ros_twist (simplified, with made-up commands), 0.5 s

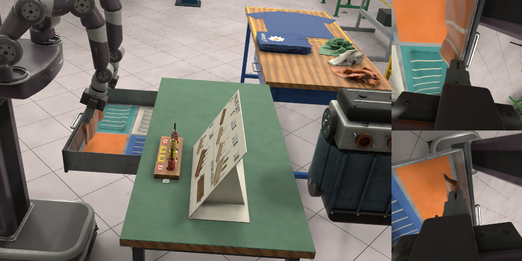R 280 -62 891, -36 0 -93, -93 0 36, 2. L 284 141 894, -36 0 -93, -93 0 36, 2. Base. Camera 719 -1526 1732, 0 86 -51, 100 3 6

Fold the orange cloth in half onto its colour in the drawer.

right_twist: {linear: {x: -0.051, y: -0.003, z: -0.094}, angular: {x: 0.00, y: 0.18, z: 0.00}}
right_gripper: {position: 0.000}
left_twist: {linear: {x: -0.056, y: -0.002, z: -0.098}, angular: {x: -0.01, y: 0.16, z: 0.00}}
left_gripper: {position: 0.000}
cmd_vel: {linear: {x: 0.000, y: 0.000}, angular: {z: 0.000}}
